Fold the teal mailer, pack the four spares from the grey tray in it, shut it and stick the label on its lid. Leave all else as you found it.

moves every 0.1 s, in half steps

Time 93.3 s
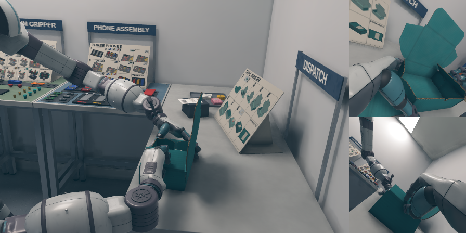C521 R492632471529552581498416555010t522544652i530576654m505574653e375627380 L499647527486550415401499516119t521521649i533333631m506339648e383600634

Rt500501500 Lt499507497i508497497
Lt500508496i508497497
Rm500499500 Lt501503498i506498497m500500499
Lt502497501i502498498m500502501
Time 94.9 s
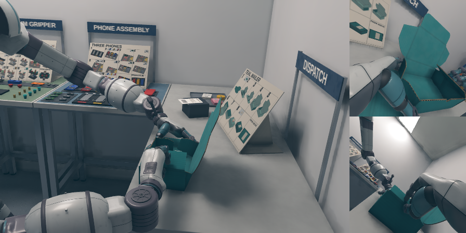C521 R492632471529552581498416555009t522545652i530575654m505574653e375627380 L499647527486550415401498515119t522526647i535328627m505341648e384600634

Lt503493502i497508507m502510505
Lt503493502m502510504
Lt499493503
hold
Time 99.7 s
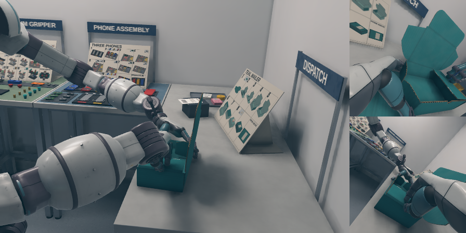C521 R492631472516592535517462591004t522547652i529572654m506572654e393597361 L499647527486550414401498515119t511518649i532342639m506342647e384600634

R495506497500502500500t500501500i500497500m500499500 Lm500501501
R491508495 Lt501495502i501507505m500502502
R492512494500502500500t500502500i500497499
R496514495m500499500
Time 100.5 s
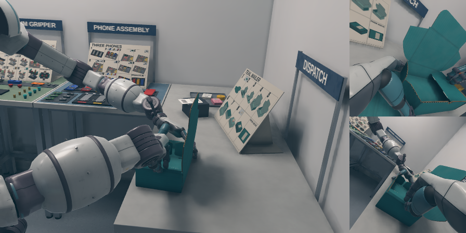C521 R490633470517592535518462591000t521552651i529572654m506573655e390598360 L498647527486550415401498515119t512517649i533345641m506344649e384600634

hold
R501530502
hold
hold
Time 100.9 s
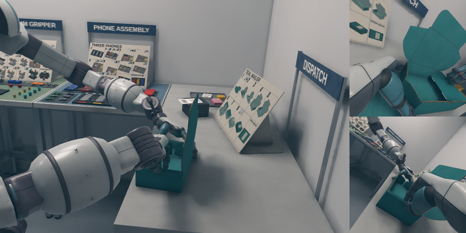C521 R490633470517592535518462591000t521554650i529573655m506574655e390598360 L498647527486550415401498515119t512517649i533345641m506344649e384600634

hold
R497516500506500501500
R493506495514500499500
R491504492523498497500
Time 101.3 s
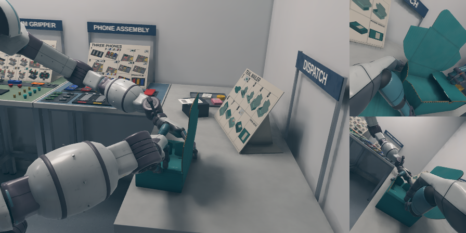C521 R490633470518590540518457588000t520552651i529573655m506574655e388600359 L499647527486550414401498515119t512517649i534345641m506344649e384600634

R492506491528498493500
R496510493526498494500
R499512493520498496500
R500516497512498498500e486520511
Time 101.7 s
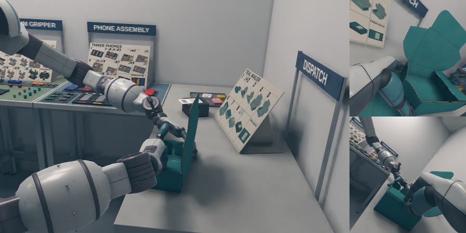C521 R489632468521580556515441579001t521550651i529571654m506572655e381608361 L499647527486550415401498515119t512517649i533346641m506344649e384600634

R501522502e495508507
R503526503
R501530504496500501500
R501532504494500502500
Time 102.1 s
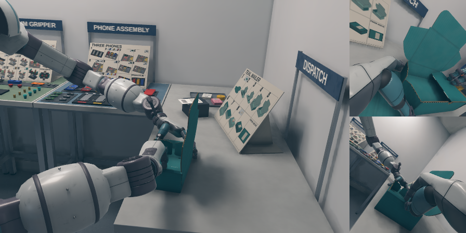C521 R489634469521580556514441579003t521552651i529575655m506575656e381609362 L498647527486550415401498515119t511517649i533345641m506344649e384600634

R501534504494500502500
hold
hold
Rt501502500i500491498m500494498
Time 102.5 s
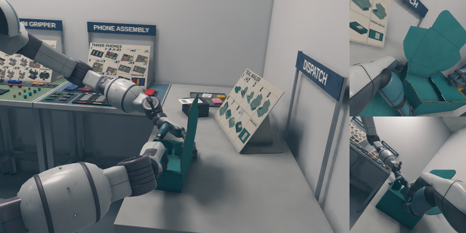C521 R489635469521581555514442580006t521549652i530576655m506576656e381608362 L498647527486550415401498515119t511517649i533345641m506344649e384600634

Rt501503499m500493497
Rt501504498i500490497
hold
Rt501506499i500489497m501492498
hold
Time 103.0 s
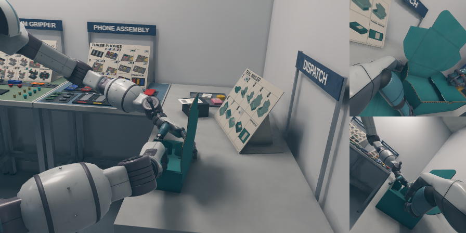C521 R489635469521581555514442580006t521549651i530576655m505575655e381608362 L498647527486550415401498515119t512517649i533345641m506344649e384600634

R500524500497502503500t502508498i500488497
R498528501494502502500t502508497i500487496m500491497
R497532503491502502500
Rt502509496i499485495
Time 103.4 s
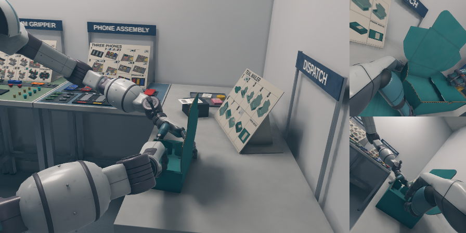C521 R489635469522582553516444581005t521550651i530576655m506576656e381607362 L498647527486550415401498515119t511517649i533345641m506344649e384600634

hold
Rt502511496i500484495m501490496
hold
Rt503513496i500483495m501489496
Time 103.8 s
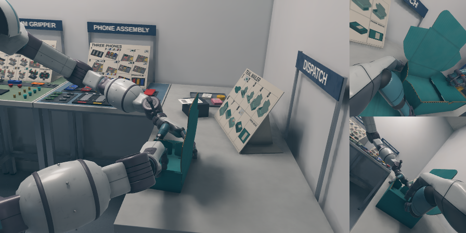C521 R489635469522582552516444581005t521550651i530576655m506576655e381607361 L498647527486550415401498515119t512517649i533345641m506344649e384600634

hold
Rt503515495i499482494
R497528503495500504500t502510496i499487496m500492497
R500520510491500505500t501503499i500496499m500497499
R503514516487500506500t500499500i501500500m501500500
